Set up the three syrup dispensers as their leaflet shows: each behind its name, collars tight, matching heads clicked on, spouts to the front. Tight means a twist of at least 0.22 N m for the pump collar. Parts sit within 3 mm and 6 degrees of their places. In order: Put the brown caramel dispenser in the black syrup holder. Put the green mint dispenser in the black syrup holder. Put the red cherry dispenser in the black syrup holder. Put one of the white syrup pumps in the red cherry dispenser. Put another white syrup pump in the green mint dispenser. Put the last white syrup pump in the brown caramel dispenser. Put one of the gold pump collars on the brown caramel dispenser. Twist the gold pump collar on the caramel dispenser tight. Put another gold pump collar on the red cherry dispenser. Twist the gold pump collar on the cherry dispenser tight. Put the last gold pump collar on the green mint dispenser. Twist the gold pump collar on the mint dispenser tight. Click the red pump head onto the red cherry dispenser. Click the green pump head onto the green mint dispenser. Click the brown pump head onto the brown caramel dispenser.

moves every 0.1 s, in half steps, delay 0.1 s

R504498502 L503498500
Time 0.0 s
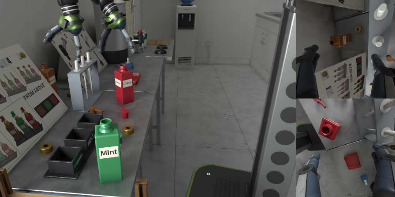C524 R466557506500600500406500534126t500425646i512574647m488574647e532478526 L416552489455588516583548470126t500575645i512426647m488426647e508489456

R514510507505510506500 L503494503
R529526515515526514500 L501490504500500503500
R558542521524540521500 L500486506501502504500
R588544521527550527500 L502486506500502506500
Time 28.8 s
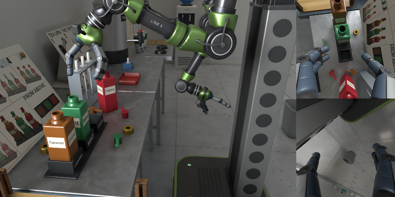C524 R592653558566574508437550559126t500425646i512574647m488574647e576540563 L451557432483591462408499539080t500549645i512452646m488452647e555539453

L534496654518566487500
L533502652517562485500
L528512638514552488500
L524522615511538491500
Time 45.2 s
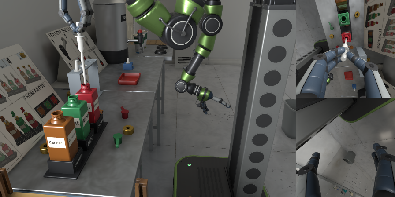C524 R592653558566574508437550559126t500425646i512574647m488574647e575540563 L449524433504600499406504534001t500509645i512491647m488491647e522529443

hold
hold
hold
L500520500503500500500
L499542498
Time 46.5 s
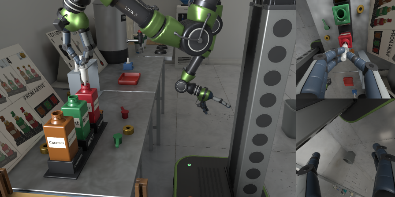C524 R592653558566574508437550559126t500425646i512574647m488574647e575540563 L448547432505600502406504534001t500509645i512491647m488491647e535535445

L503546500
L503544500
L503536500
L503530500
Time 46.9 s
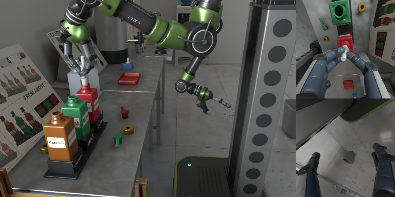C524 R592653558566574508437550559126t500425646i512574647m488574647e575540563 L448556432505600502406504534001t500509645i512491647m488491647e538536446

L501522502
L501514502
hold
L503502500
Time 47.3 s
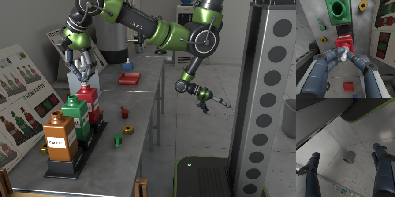C524 R592653558566574508437550559126t500425646i512574647m488574647e575540563 L448561432505600502406504534001t500509645i512491647m488491647e540536447

Lt500492497m500506498
Li500506498
Lt500491496i500507497m500507497
hold
L503498500
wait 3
Lt500493497i500506498
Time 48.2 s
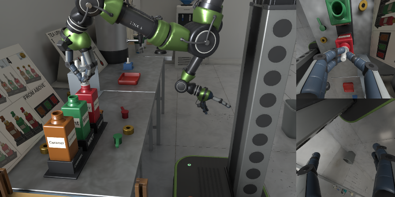C524 R592653558566574508437550559126t500425646i512574647m488574647e575540563 L448561432505600502406504534000t500508645i512491646m488491647e540536447

L501500502t500500499i500499499m500499499
L501502502t500511500i500491500m500490500
Lt500515500i500487500m500487500
Lt500514500i500487500m500487500
Lt500507500i500492500m500493500
Li500497500
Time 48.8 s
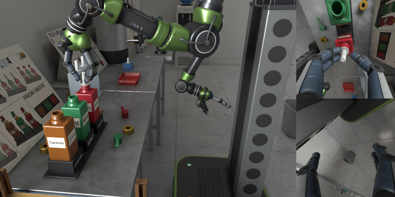C524 R592653558566574508437550559126t500425646i512574647m488574647e575540563 L448561432505600502406504534025t500522645i512480646m488480646e540536447

L503498500
L503486500
L503458500
L499432511500502500500
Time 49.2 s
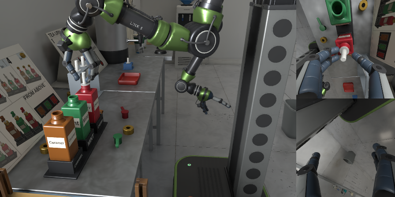C524 R592653558566574508437550559126t500425646i512574647m488574647e575540563 L448560432505600502406504534030t500524645i512477646m488477646e540536447

L490418540498508501500
L481424575498516501500
L472442610500524503500
L467464633500532503500
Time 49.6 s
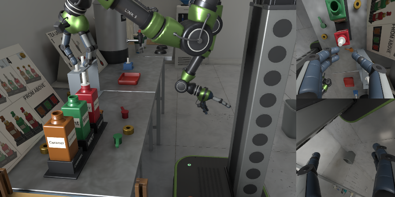C524 R592653558566574508437550559126t500425646i512574647m488574647e575540563 L447550437504600501407503537030t500524645i512477646m488477646e535535447

L464480644500538503500
L462490648500540503500
L462496648501542504500
L464502646501540504500
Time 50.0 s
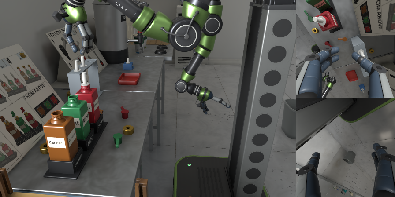C524 R592653558566574508437550559126t500425646i512574647m488574647e575540563 L440545463503600500418502557030t500524645i512477646m488477646e528533452

L464508644501538504500
L467516633501532504500
L473526609503524503500
L481528578503516503500
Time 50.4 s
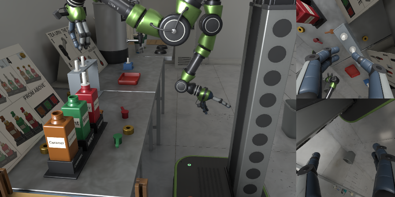C524 R592653558566574508437550559126t500425646i512574647m488574647e575540563 L434547486501600499432501573030t500524645i512477646m488477646e522530460

L491520545
L496510520501504502500
hold
hold
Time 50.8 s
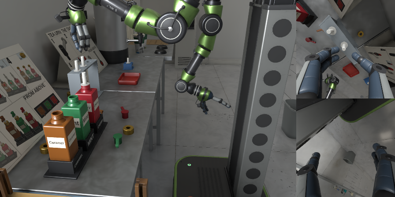C524 R592653558566574508437550559126t500425646i512574647m488574647e575540563 L432550493500600500435500576030t500524645i512477646m488477646e521528463

L502498499
L502500499
L504518499
L504542499
L504556499
L504558499
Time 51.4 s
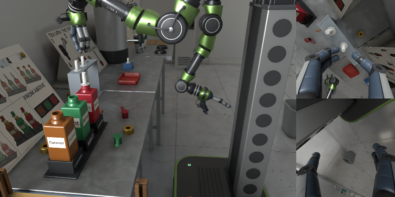C524 R592653558566574508437550559126t500425646i512574647m488574647e575540563 L432553493500600500436500576030t500524645i512477646m488477646e522529463

L502548499
L502538499
L502524499
L503512500
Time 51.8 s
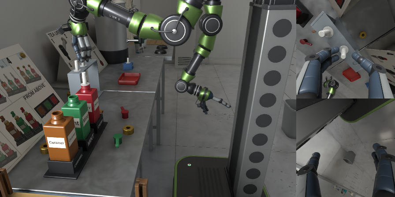C524 R592653558566574508437550559126t500425646i512574647m488574647e575540563 L432562493500600500436500576030t500524645i512477646m488477646e524530462

hold
hold
hold
Lt500496500i500504500m500505500
hold
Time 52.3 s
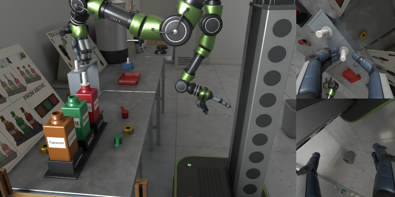C524 R592653558566574508437550559126t500425646i512574647m488574647e575540563 L432563493500600500436500576030t500524645i512477646m488477646e525531462

Lt500496500i500504500
Lt500496500i500504500m500505500
Lt500496500i500504500m500505500
Lt500496500i500504500m500505500
Lt500496500i500504500m500505500
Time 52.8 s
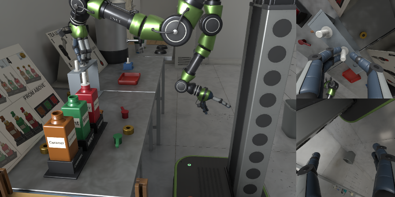C524 R592653558566574508437550559126t500425646i512574647m488574647e575540563 L432563493500600500436500576018t500518645i512482646m488484646e525531462

Lt500496500i500504500m500505500
Lt500496500i500504500m500505500
Lt500496500i500504500m500505500
Lt500496500i500504500m500505500
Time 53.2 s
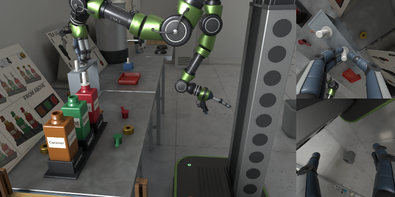C524 R592653558566574508437550559126t500425646i512574647m488574647e575540563 L432563493500600500436500576009t500514645i512486646m488489647e525531462

Lt500498500i500505500m500501500
Lt500499500i500501500m500502499
Lt500497499i500502499m500504498
Lt500494497i500503498m500506497
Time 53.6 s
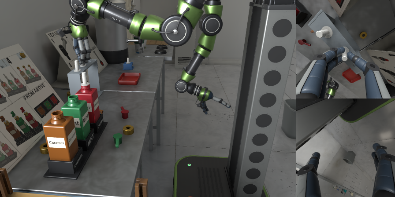C524 R592653558566574508437550559126t500425646i512574647m488574647e575540563 L432563493500600500436500576004t500511646i512490647m488491647e525531462

hold
L502486499i500504498m500506498
L502454499
L502414499
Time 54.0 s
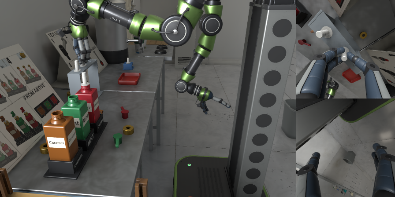C524 R592653558566574508437550559126t500425646i512574647m488574647e575540563 L432563493500600500436500576002t500510645i512490646m488492646e525530462

L503376500
L503352500
L503340500t500494498i500505498
L503338495500498500500m500506498
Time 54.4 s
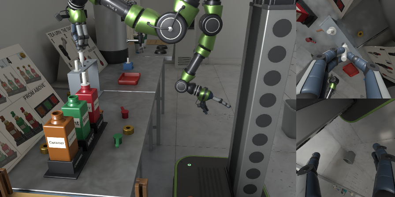C524 R592653558566574508437550559126t500425646i512574647m488574647e575540563 L432546493500600500436499576002t500510645i512490646m488493646e520528463

L506340479500494503500t500493497i500506498m500507497
L512356450499488508500
L520384411499480520500
L528416377501470528500
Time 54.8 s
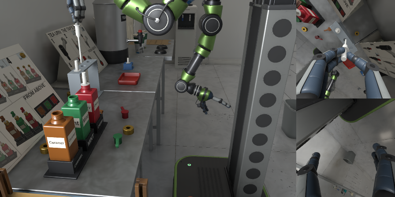C524 R592653558566574508437550559126t500425646i512574647m488574647e575540563 L432520491498600500433498575001t500509644i512490646m488493646e509521464

L531444353502464536500
L533464341502460533500
L532476339506456522500
L530486338506454510500
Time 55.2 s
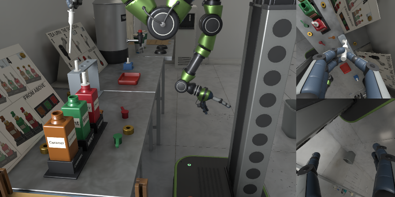C524 R592653558566574508437550559126t500425646i512574647m488574647e576540563 L435509472482598500424486563000t500509644i512490646m488494646e514525456

L529494339510454502500
L527502337509454492500
L526510339508456479500t500495498i500505498m500504498
L524520340507458465500t500494498m500505498
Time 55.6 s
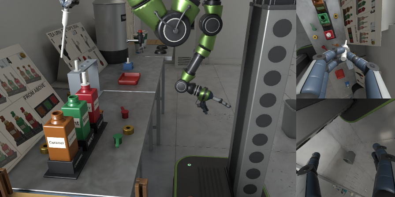C524 R592653558566574508437550559126t500425646i512574647m488574647e575540563 L440508442477597499410479538000t500509644i512490646m488495646e518527445

L523534344505462461500i500506498
L522546361504466462500
L518560393502474472500
L514558431498482483500
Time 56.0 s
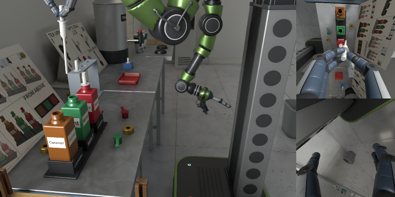C524 R592653558566574508437550559126t500425646i512574647m488574647e575540563 L443512419494600500402494519000t500509644i512490646m488495646e515523434

L509540465499490493500
Lt500495498i500505498m500503499
Lt500496498i500504498m500502499
hold
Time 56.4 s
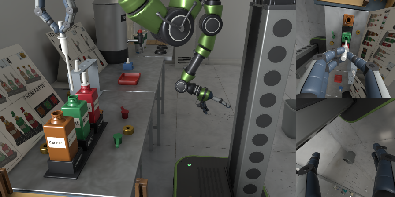C524 R592653558566574508437550559126t500425646i512574647m488574647e575540563 L446520407504600501400504509000t500509644i512490646m488495646e517524431

Lt500496499
hold
hold
L503498503
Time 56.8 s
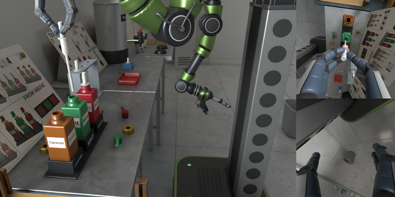C524 R592653558566574508437550559126t500425646i512574647m488574647e575540563 L445521407504600500400504508000t500509644i512490646m488495646e517524431

hold
hold
L503498503
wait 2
L499498498
L493500495
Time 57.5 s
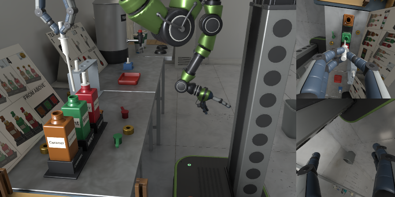C524 R592653558566574508437550559126t500425646i512574647m488574647e575540563 L445521407504600500400504508000t500509645i512489646m488495646e517524432

L493506495
L497514497
L503520500
L504526502498500501500
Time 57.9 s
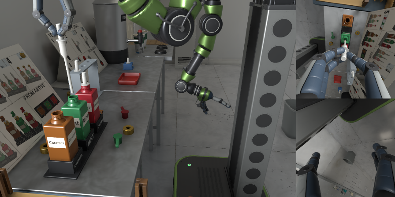C524 R592653558566574508437550559126t500425646i512574647m488574647e575540563 L444522407504600500400504508000t500509645i512489646m488495646e517524431

L507538505497500503500
L508556506495500504500
L511576509495500504500
L511590509495500504500
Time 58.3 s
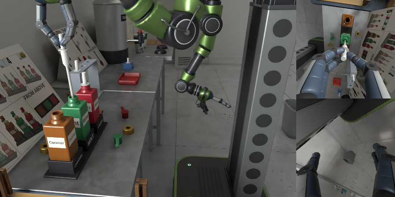C524 R592653558566574508437550559126t500425646i512574647m488574647e575540563 L445528407503600499400503508000t500509645i512489646m488495646e521527433

L508596506
L505592503498500504500
L504576502
L504560502
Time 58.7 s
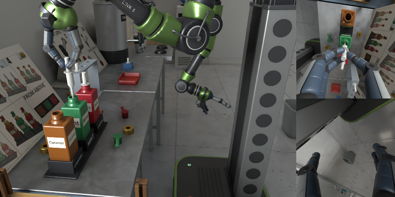C524 R592653558566574508437550559126t500425646i512574647m488574647e575540563 L446543408502600497400502508000t500509645i512489646m488495646e530532438

L501550502
L501546502
L501546502
L503542500
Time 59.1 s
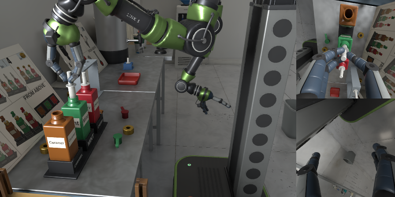C524 R592653558566574508437550559126t500425646i512574647m488574647e575540563 L446554408501600497400501508000t500509645i512489646m488495646e534534440

L504538502
L504530502
L501520502
L501512502
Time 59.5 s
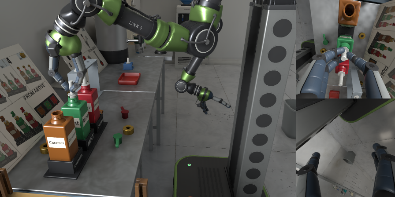C524 R592653558566574508437550559126t500425646i512574647m488574647e575540563 L446559408501600497400501508000t500509645i512489646m488495646e536535441

hold
L503502500
L503500500
hold
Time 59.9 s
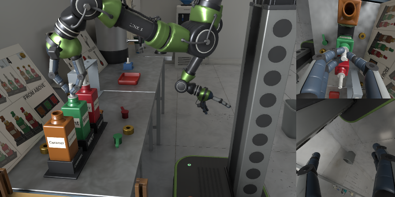C524 R592653558566574508437550559126t500425646i512574647m488574647e575540563 L446561408500600497400501508000t500509645i512489646m488495646e537535441

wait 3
L503500500
hold
hold
Lt500498498i500503499m500501499
Lt500505500i500497500m500493501
Lt500512501i500490501m500486501
Lt500514501i500488500m500485501
L501500502i500489500m500484501
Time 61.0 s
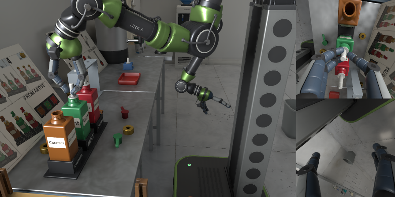C524 R592653558566574508437550559126t500425646i512574647m488574647e575540563 L446561408500600497400501508004t500512644i512488646m488493645e537535441

Li500492500m500486501
Lm500488501
Li500498500m500494500
L503480500i500501500m500501500
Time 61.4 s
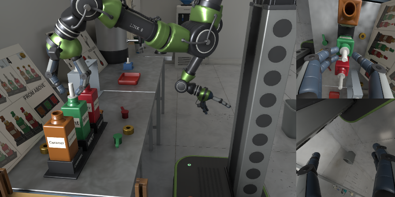C524 R592653558566574508437550559126t500425646i512574647m488574647e575540563 L446562408501600497400501508032t500524645i512475646m488474646e537535441

L503446500i500502500m500504500
L497422521500504500500
L488414559500510500500i500502500
L478428602502518499500
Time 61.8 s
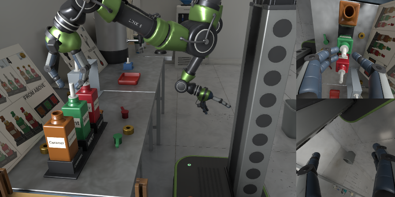C524 R592653558566574508437550559126t500425646i512574647m488574647e575540563 L446555408500600497400501509031t500524645i512476646m488476646e535534440

L472450634502526499500
L467470654503534500500
L466484661503538500500
L465492664503540500500
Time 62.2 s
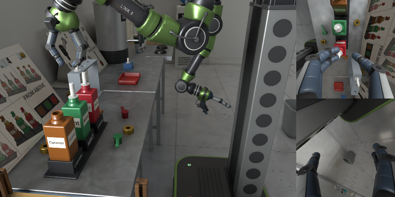C524 R592653558566574508437550559126t500425646i512574647m488574647e575540563 L441546427500600498402501521030t500524645i512477646m488476646e530533444

L465498664503542500500
L466504661503540500500
L466508658503536500500
L471518643503530500500
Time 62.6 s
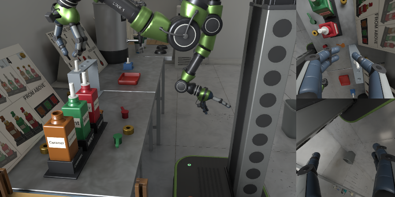C524 R592653558566574508437550559126t500425646i512574647m488574647e575540563 L435545454500600498410501543030t500524645i512477646m488476646e526532451

L477526619503522500500
L485528583504514502500
L493518546
L497506518501504502500
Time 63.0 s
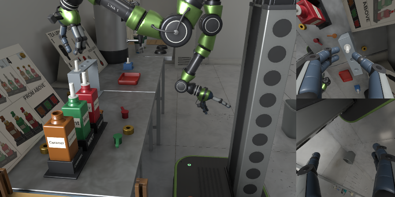C524 R592653558566574508437550559126t500425646i512574647m488574647e575540563 L431549473501600499417501555030t500524645i512477646m488477646e523530458

hold
hold
hold
hold
hold
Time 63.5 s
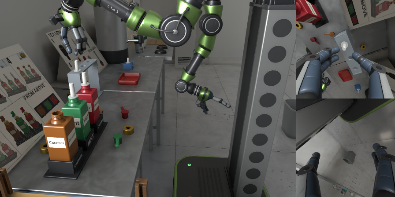C524 R592653558566574508437550559126t500425646i512574647m488574647e575540563 L430550477500600500418500557030t500524645i512477646m488477646e523530458

L502498499
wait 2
L502522499
L502546499
L502560499
L503558500
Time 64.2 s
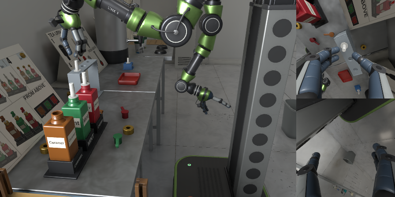C524 R592653558566574508437550559126t500425646i512574647m488574647e575540563 L430553477500600500418500557030t500524645i512477646m488477646e524530458

L503548500
L503536500
L503520500
L503510500
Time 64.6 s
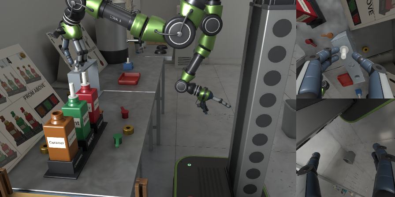C524 R592653558566574508437550559126t500425646i512574647m488574647e575540563 L430562477500600500418500557030t500524645i512477646m488477646e526532458

hold
hold
hold
Lt500496500i500503500m500504500
Lt500495500i500504500
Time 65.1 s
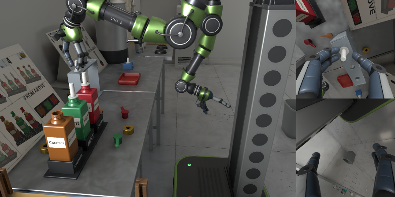C524 R592653558566574508437550559126t500425646i512574647m488574647e575540563 L430563477500600500418500557030t500524645i512477646m488477646e527532458

Li500504500m500504500
Lt500495500i500504500m500504500
Lt500495500i500504500m500504500
Lt500495500i500504500m500504500
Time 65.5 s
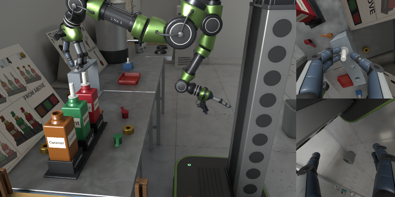C524 R592653558566574508437550559126t500425646i512574647m488574647e575540563 L430563477500600500418500557021t500519645i512481646m488481646e527532458

Lt500495500i500504500m500504500
Lt500495500i500504500m500504500
Lt500495500i500504500m500504500
Lt500495500i500504500m500504500
